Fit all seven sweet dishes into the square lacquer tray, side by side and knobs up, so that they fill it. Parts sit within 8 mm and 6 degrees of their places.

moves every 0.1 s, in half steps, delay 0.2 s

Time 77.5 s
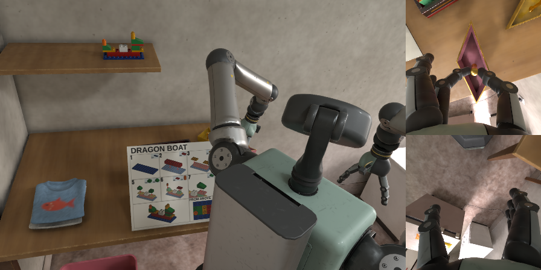C533 R653678454500600500434500575126t500425645i523574647m500574647r477574647e675599384 L557706549476597504518500598010t500517644i523422645m500489646r477417643e522596508

L415504550500498500500
L409510551
L406512550501498502500
L403512547501498502500
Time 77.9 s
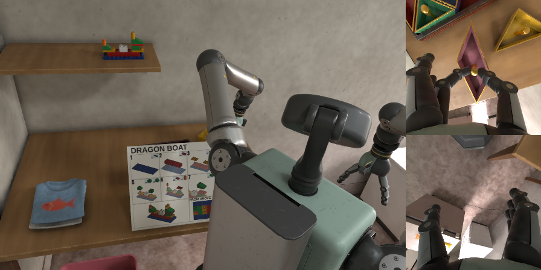C533 R653678454500600500434500575126t500425645i523574647m500574647r477574647e675599384 L541705558477597504517500598010t500517644i523422645m500489646r477417643e514597507

L400508542500498500500
L398502527
L394494516503498501500
L394484501503498501500
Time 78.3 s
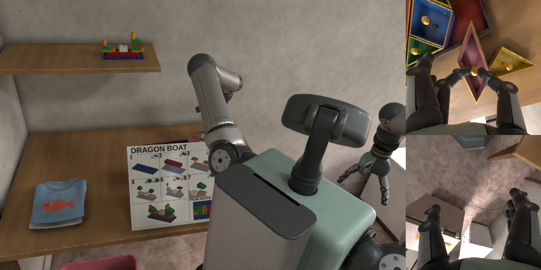C533 R653678454500600500434500575126t500425645i523574647m500574647r477574647e675599384 L520708569477597503516501599010t500517644i523422645m500489646r477417643e507601508

L393478485501498502500
L394478474
L394480469500498500500
L399486467500496500500
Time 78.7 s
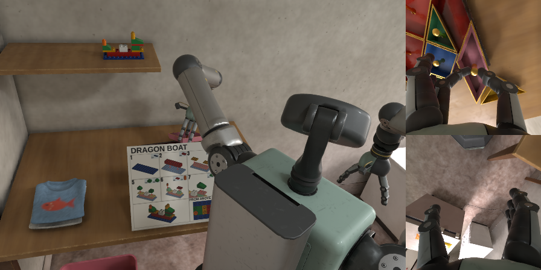C533 R653678454500600500434500575126t500425645i523574647m500574647r477574647e675599384 L496705569476597503515501599010t500517644i523422645m500489646r477417643e495601503

L405492464
L421504470
L439514476
L464520484
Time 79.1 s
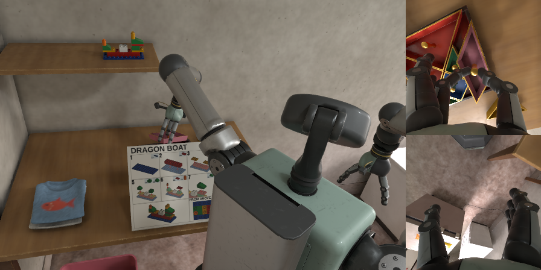C533 R653678454500600500434500575126t500425645i523574647m500574647r477574647e675599384 L475704562477597503513501599010t500517644i523422645m500489646r477417643e485599494

L482520491
L493512495
hold
hold
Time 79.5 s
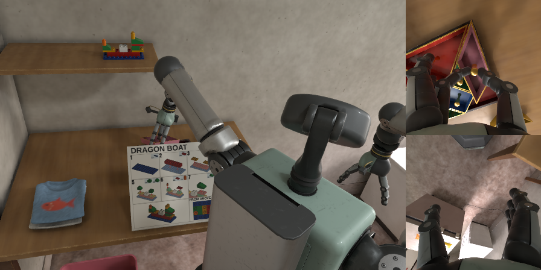C533 R653678454500600500434500575126t500425645i523574647m500574647r477574647e675599384 L468708559477597502513501599010t500517644i523422645m500489646r477417643e481600492

hold
hold
hold
L501500497496498500500
L500504496493496499500
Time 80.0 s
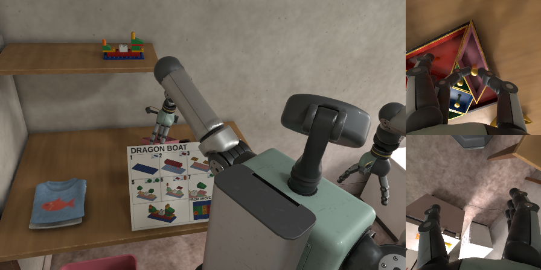C533 R653678454500600500434500575126t500425645i523574647m500574647r477574647e675599384 L468708559476597502513501599010t500517644i523422645m500489646r477417643e481600492

L500506496
L501506497
L499510498
L499516498
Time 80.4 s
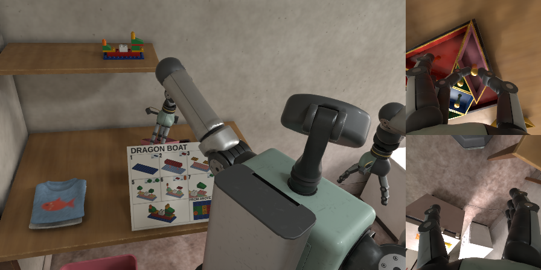C533 R653678454500600500434500575126t500425645i523574647m500574647r477574647e675599384 L468710559477597499511504599010t500517644i523422645m500489646r477417643e482602494

L501520497
L500522496
L500520496
L498516496
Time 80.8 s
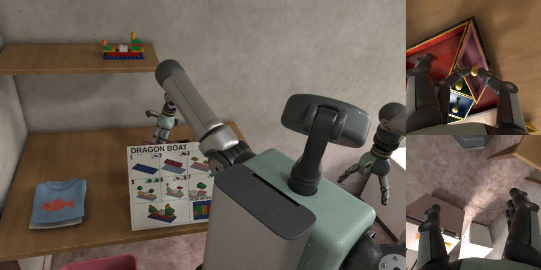C533 R653678454500600500434500575126t500425645i523574647m500574647r477574647e675599384 L468714559477597499511504599010t500517644i523422645m500489646r477417643e482604495

L498512496
L500508496
hold
L501502497
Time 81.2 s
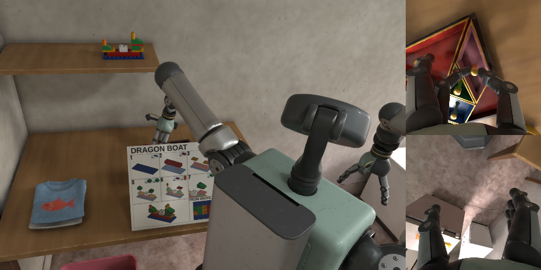C533 R653678454500600500434500575126t500425645i523574647m500574647r477574647e675599384 L467718559477597499511504599010t500516644i523422645m500489646r477417643e481606496

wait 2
L501504497t500495498m500508497
Lt500501500m500501500
Lm500499500
Lt500501500
L500500496t500501500
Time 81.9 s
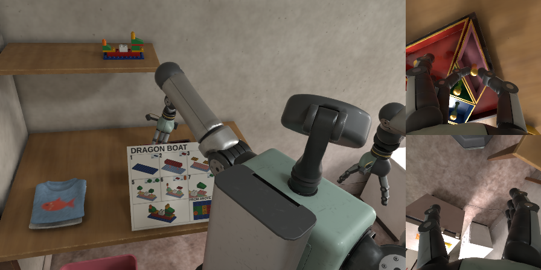C533 R653678454500600500434500575126t500425645i523574647m500574647r477574647e675599384 L468718559476597499511504599012t500517644i523422645m500488647r477417643e481607496

L500492496t500501500m500499500
L501480497t500505500i500498499m500495500r500499499
L501468497t500510500i500487493m500489499r500490494
L505454497t500512501i500486492m500487500r500487492
